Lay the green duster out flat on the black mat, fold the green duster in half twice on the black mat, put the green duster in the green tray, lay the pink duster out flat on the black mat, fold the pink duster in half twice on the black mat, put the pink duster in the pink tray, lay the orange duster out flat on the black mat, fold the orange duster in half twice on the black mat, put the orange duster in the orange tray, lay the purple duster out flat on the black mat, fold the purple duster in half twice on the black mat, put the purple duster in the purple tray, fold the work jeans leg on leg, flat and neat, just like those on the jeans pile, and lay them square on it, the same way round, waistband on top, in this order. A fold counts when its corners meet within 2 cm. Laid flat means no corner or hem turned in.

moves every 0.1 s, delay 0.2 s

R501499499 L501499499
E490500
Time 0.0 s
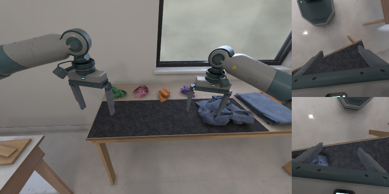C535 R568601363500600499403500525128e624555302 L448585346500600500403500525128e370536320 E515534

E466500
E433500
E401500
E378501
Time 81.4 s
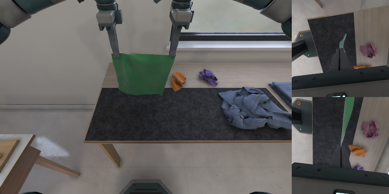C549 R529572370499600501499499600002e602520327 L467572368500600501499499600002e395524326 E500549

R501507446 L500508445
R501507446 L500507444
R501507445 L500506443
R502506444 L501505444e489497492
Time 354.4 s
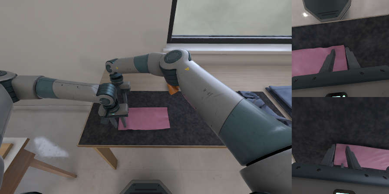C549 R465656357505595468600496505038e527562335 L464657330505600501400505496038e380570318 E500549

hold
L501502499
hold
hold
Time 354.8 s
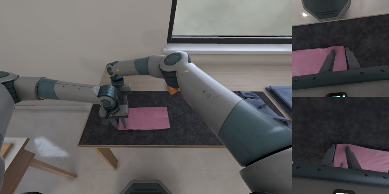C549 R465658357505595468600496505038e527564335 L464659330505600501400505496038e380571319 E500549

R504501498500500501493 L503502499500500500493
R506500498 L506502499
R506500498500500501495 L505502499500500500494
hold
R504501499500500500497
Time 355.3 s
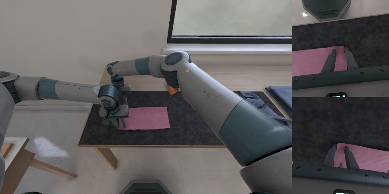C549 R465658357505595468600497505027e529563336 L465658330505600501400505496025e381572319 E500549

R503501499500500500490
hold
R502501499500500500509
hold
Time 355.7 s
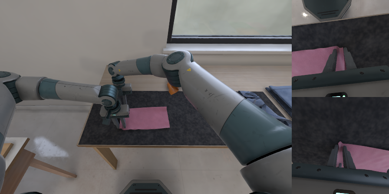C549 R466658357505595468600497505017e529563336 L465658330505600501400505496025e381572319 E500549

hold
R505501499500500500493 L506502499500500500493
R508501499 L509502498
R507501499500500500493 L508502498500500501495
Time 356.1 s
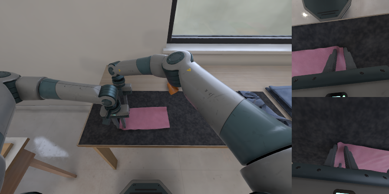C549 R466658357505595468600497505022e529563336 L466658330505600501400505496022e381572319 E500549

hold
hold
hold
hold
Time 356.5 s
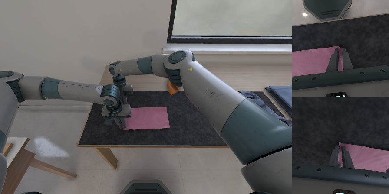C549 R467658357505595468600497505013e531562336 L467658330505600501400505496013e383572320 E500549

hold
R505502500500500500495 L504502498500500500495
R507502500 L506502498
R507502499500500500497 L506502498
hold
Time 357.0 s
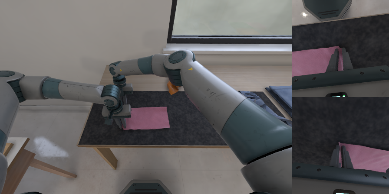C549 R468658357505595468600497505006e531562336 L468658330505600501400505496011e383572321 E500549

R504502499 L503502498499500500496
hold
R503502499500500500497
hold
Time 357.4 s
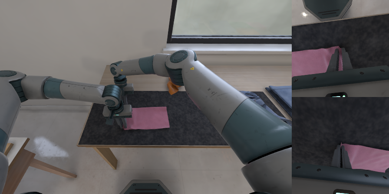C549 R469658357504595468600497505003e532562337 L469658330504600501400504496011e384572321 E500549

hold
hold
hold
L502501498
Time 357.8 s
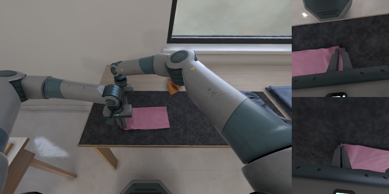C549 R469658357504595468600498505002e532562337 L469658330504600500400504496011e384572321 E500549

hold
hold
hold
L501501499500500500515
L501501499500500500511
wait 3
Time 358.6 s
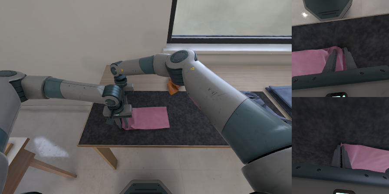C549 R469658357504595468600498505002e532562337 L469658330505600500400505496022e384572321 E500549

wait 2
L499501498500500500490
L498501498500500500490
L497502498500500500494
L498501498500500501494
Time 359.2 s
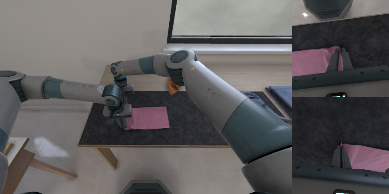C549 R469658357504595468600498505002e532562337 L468658330505600501400505496012e383572321 E500549

hold
hold
hold
hold
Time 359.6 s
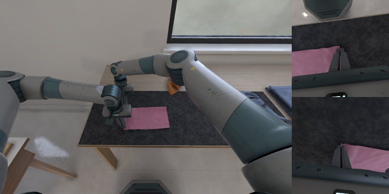C549 R469658357504595468600498505002e532562337 L468658330505600501400505496004e383572321 E500549

hold
R506494500 L503493499
R510485500500500501500 L507484499500500502500
R514473500500500503500e522477507 L513473500500500504495
R517464499500500505500 L519465500500500505500e526478519
R522460499500500506500 L524463499500500506500
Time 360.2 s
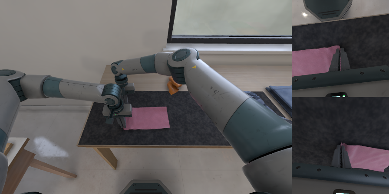C549 R471655357503595468600498505002e536559337 L470654330504600501400504496003e386570322 E500549

R525460500500500506500 L527463498500500506500
R529463501500500506500 L530466498500500507500
R532466501500500506500 L532468500499500507500
R535470500500501507500 L535471500499500507500
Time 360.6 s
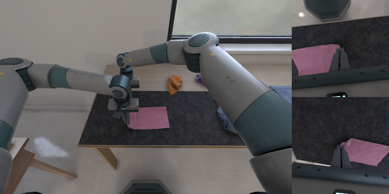C549 R477643357497595468600504505002e548548340 L477644330497600501400497496003e396563329 E500549

R538474499499501507500 L538475500499500507500
R540480499499500507500 L541480500500500507500
R542486500499500507500 L543486500500500507500
R543491502500500507500 L544492500501500507500
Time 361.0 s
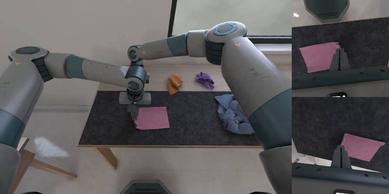C549 R488635357490594468599512504002e564542340 L488635331490599500401490496003e412557336 E500549

R544496503500500507500 L544497500501500507500e563495509
R543502503500500507500e549510492 L543502501500500507500
R542508502500500507500 L542508502500500507500
R539516501500500507500 L540515501500500507500
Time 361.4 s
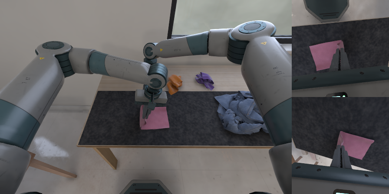C549 R502634358483593468598519504002e581543338 L502635331482598500402482496003e431556339 E500549

R537521501500500507500 L537521501500500507500
R534526500500500506500 L534526501501501507500
R531530500500500506500 L531531501501501506500
R528534500500501506500 L528535501501501506500e546520492
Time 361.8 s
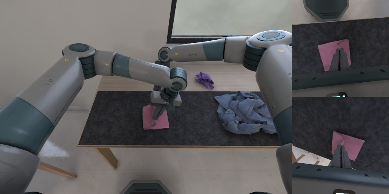C549 R514640359476591467596527504002e594549335 L514640332474596499404474496003e448560339 E500549

R525536501500501506500 L523537501501500506500
R519532501 L517533500
R512524500501500503500 L512525499500500503500
R506514500 L506515499
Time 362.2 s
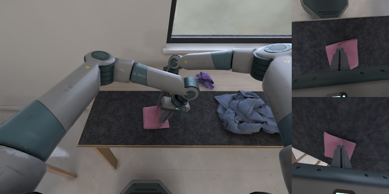C549 R522650360470590467594533503002e602557332 L522650333467594500406467496003e462565337 E500549

R502506499501500501500 L502508498
hold
hold
hold
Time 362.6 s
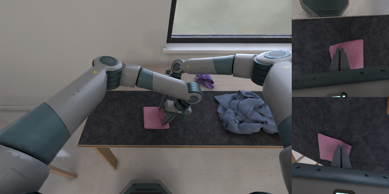C549 R524654360469589468594534504002e604559331 L524654333466594500406466496003e465568336 E500549

R501500499500500496526 L500500499500500496525
R502500499500500491500 L501500499500500491500
R503501498500500485500 L503501499500500485500
R505502498500500480500 L505502498500500481500
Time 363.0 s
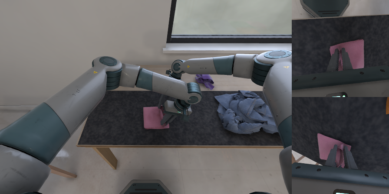C549 R524654360471590468595531504028e602558332 L524654333469595500405469497028e462568336 E500549

R507503497500500478500e461482515 L507503498500500478500
R511502498500500477500 L510503498500500477500
R515502498500500479500 L515502498500500479500
R518501498500500482500 L518501497500500482500e474512499
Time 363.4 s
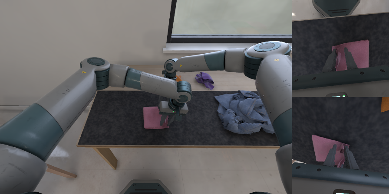C549 R526655359492594468599510503028e592552336 L526655333490600500401490497028e450571337 E500549

R519501499500500487500 L520500498500500488500
R519500499 L518501498500500493500
R516500500 L515500499
R512500500 L511500499
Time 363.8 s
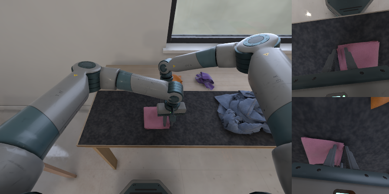C549 R532655359507594468600494503028e587550337 L532656332506600500400506497028e445574337 E500549

L506499499
hold
hold
hold
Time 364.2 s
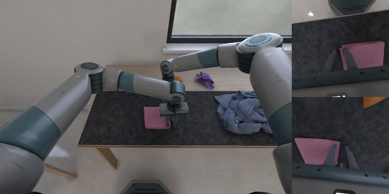C549 R535656359508594467600493503028e588550337 L535657332507600500400507497028e447575337 E500549

hold
hold
R498499499 L499499499
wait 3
L499499499
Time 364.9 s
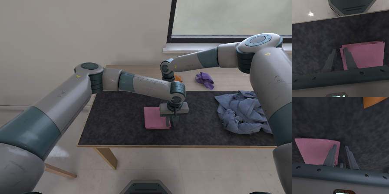C549 R535656359508594467600493503028e588550337 L535656332507600500400507497028e447575337 E500549

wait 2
L501499499
L503498499
L506498499
L508498499
L508501499
L506504499
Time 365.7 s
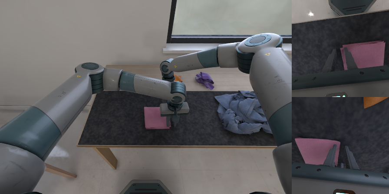C549 R535656359508594467600493503028e588550337 L536656332507600500400507497028e449575337 E500549

L502504499
L499503498
hold
R499499499
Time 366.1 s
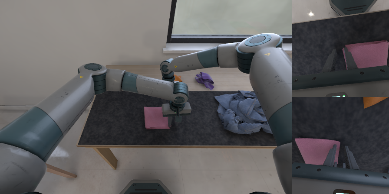C549 R535656359508594467600493503028e588550337 L538657332507600500400507497028e450576337 E500549

L499501498
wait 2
R499490499 L499495498
R500479499501499500500 L498489498
R501466501502496501500 L498479498
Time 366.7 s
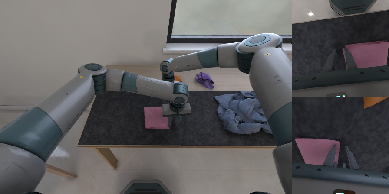C549 R535656359508594467600493503028e588550337 L538657332507600501400507497028e450575337 E500549

R504458503503493502500 L498471498
R512455507504488504500 L496467498500500501500e498478504
R522458510505484505500 L492468497500500502500
R529464514506481505500 L486468497500500503500
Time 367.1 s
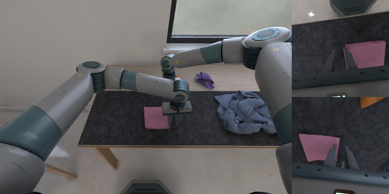C549 R536646360508595470600494508028e592542336 L537651332507600500400507497028e449571337 E500549

R532470516507480505500 L479469497500500503500
R530477513506479505500 L473470495500500503500
R527482509506478505500 L469472494500500504500
R524487504505477504500 L468476492
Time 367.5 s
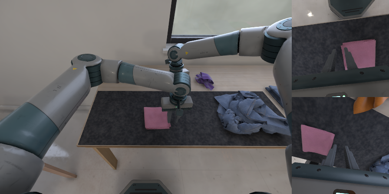C549 R544635365507597478596499528028e601536331 L533642331504600500400504497028e445564339 E500549

R521490502505477503500 L469479492500500503500
R519492500504477503500 L468483492
R517492499504477503500 L467485493
R516493498504477503500 L465488493
